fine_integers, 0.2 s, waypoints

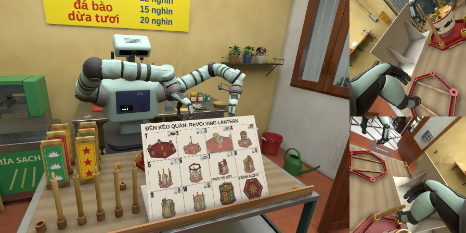R 429 154 210, 1 -1 -100, 87 50 1, 31, tips 13 17 104, 18 61 105, 3 61 105. L 420 412 186, 0 0 -100, -82 57 0, 40, tips 13 -13 104, 18 -66 105, 4 -66 105. Base. Camera 1193 -221 510, -87 37 -33, 39 92 3
42880,15442,21027,15671,27050,21,3095,1251,1743,10425,1790,6095,10492,328,6101,10505,41983,41185,18614,14489,-27837,39,4016,1294,-1293,10412,1772,-6554,10533,353,-6584,10501,0,0,0

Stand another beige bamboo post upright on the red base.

43938,11686,25586,15787,27133,-25,3079,1276,1786,10429,1785,6064,10491,332,6130,10502,42008,41137,18625,14548,-27779,48,4034,1311,-1279,10411,1769,-6603,10535,346,-6744,10532,-1,-10,-2
